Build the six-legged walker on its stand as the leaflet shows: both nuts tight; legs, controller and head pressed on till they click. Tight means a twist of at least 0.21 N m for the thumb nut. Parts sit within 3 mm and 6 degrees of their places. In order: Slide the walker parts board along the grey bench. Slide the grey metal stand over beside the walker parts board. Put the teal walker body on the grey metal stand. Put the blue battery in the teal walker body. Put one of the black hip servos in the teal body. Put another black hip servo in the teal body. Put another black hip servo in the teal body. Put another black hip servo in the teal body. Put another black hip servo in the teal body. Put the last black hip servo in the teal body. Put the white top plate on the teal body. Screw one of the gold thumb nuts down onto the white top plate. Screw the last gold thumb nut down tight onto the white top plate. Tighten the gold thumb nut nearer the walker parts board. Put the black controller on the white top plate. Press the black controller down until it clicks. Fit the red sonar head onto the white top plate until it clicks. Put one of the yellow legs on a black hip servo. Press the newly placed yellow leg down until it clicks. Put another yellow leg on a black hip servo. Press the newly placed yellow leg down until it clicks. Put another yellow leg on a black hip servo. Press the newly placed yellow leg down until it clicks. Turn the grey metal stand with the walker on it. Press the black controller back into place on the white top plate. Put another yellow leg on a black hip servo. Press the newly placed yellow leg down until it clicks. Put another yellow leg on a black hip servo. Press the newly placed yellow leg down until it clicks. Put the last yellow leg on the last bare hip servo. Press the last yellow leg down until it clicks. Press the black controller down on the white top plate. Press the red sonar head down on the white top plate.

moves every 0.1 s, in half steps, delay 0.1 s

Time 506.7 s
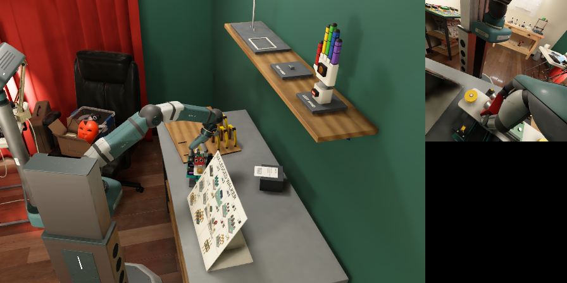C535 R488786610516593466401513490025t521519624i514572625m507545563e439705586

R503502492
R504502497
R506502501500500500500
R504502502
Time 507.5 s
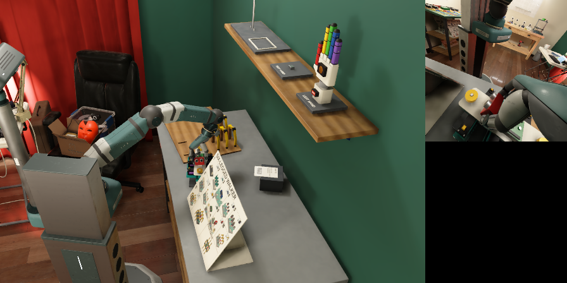C535 R488786610515593466401513490025t521519624i514573625m507545563e439706586

R496502498
R497502496
R499502494
R501502494
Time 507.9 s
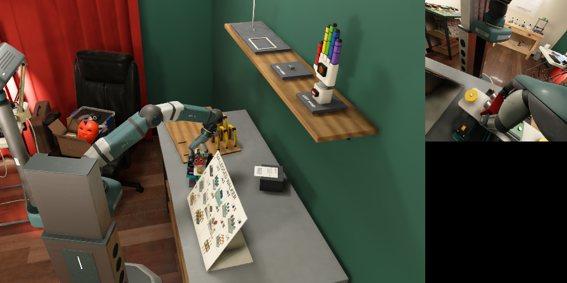C535 R488786610516593466401513490025t522519624i514573625m507545563e439705586

hold
R502502496
R504502499
hold
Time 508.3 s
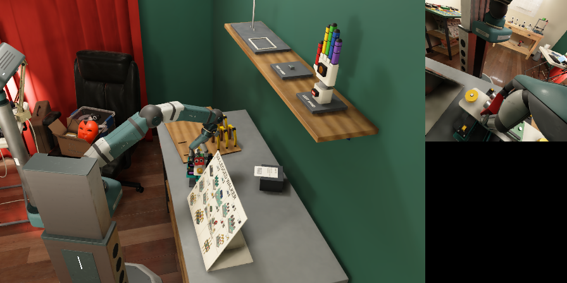C535 R488786610516593466401513490025t521519624i514573625m507545563e439705586

R502504500
R500508500
R500514498
R500512498
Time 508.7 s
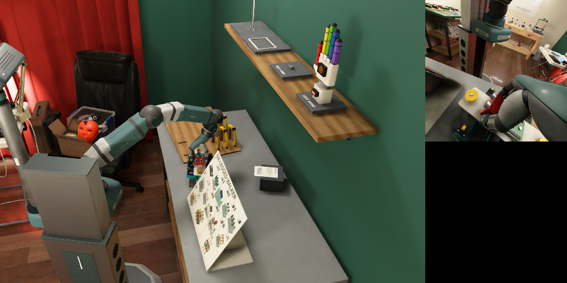C535 R488786610515593466401513490025t521519624i514573625m507545563e439706586

R500514498
R500520498
R500526498t498534489
R500530500
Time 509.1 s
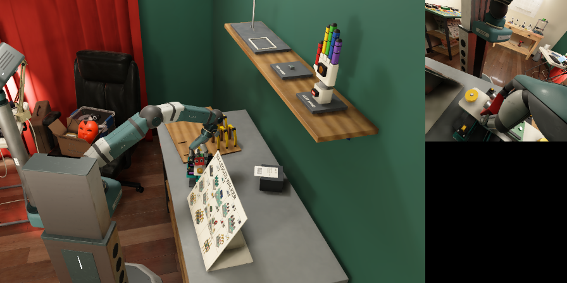C535 R488786610515593466401512490025t521519624i514572624m507545563e440706586

R500534500
R500536502
R500538502
hold
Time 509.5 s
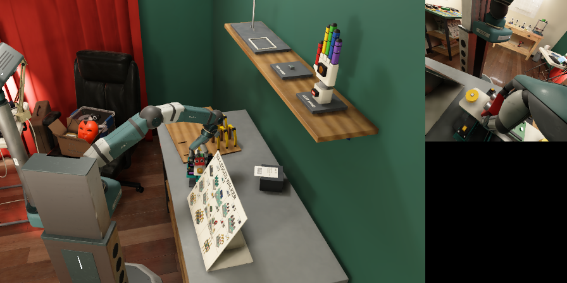C535 R488787610515593466401512490025t519518624i514572623m507545563e440707586

R499536504
R499526504
R499518504
R497512506
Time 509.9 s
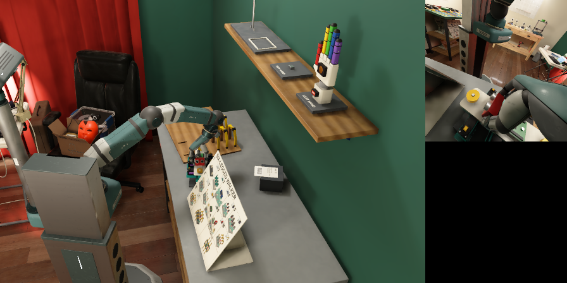C535 R488787609514593466401511490025t517519624i514573624m507545563e440707586

R497510506
R497510508
hold
hold
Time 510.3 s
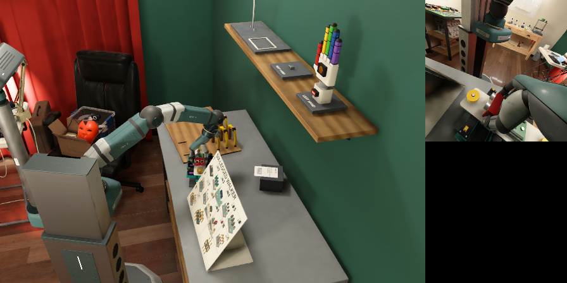C535 R489786609515593466401512490025t517520624i514574624m507545563e440706585

hold
R498502504
R498492504
R498486504
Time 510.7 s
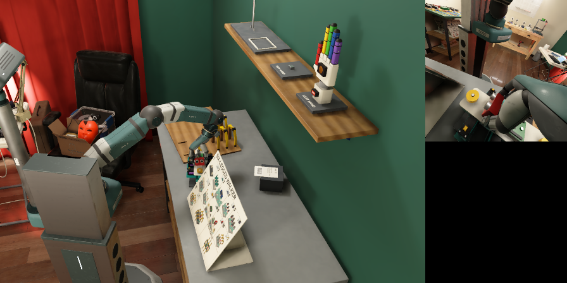C535 R488786610515593466401512490025t517520624i514574624m507545563e440706586

R498482502
R500488500
R500496500
hold
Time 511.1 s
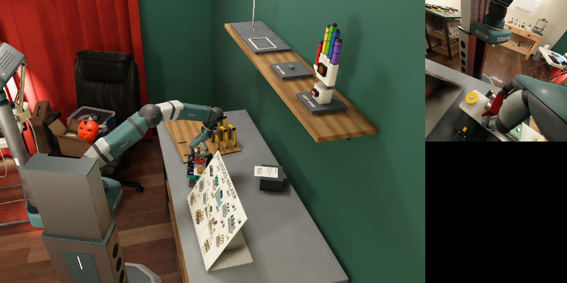C535 R488783610515593466401513490025t517520624i514574625m507545563e439705585

Rt500533489
hold
hold
R500488500
R500476500
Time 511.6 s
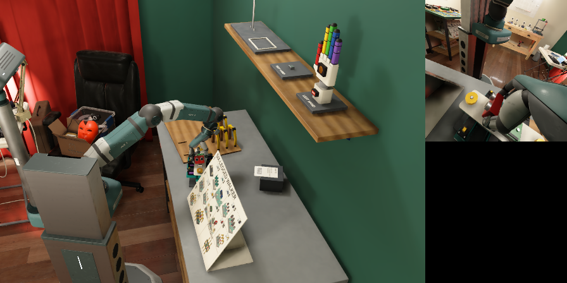C535 R488783610515593466401513490025t515520624i514574625m507545563e439704585

R500472500
R500476500
R500486500t503533489
hold
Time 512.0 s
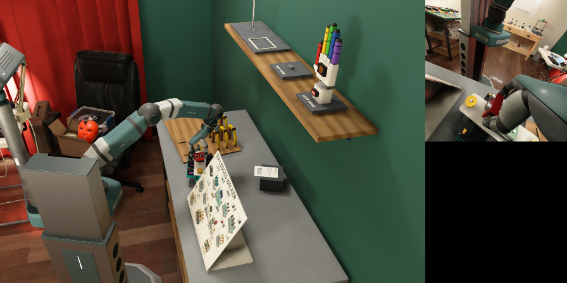C535 R488778610515593466401513490025t515520624i514574625m507545563e438703585

hold
B500500501
B500500510
B500500526
R498498502 B500500543
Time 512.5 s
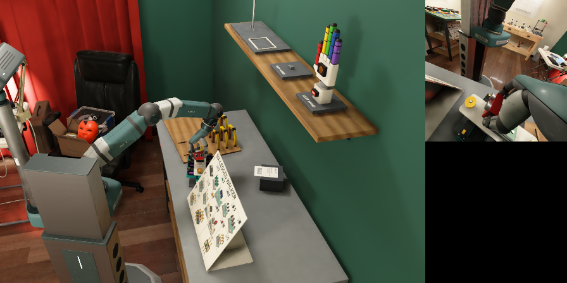C535 R488778611516593466401513489025t515520624i514574625m507545563e437702585

R497498504 B500500556
R497500504t504533490 B500500564
B500500565
R498500501 B500500560
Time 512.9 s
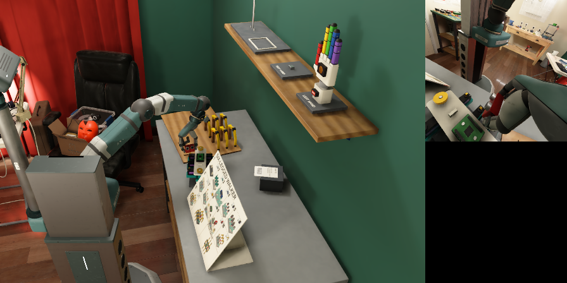C535 R473777628521593469404513474025t516520624i514574625m507545563e428702594

B500500549
R501500498 B500500533
B501500515
R505500498 B507500504
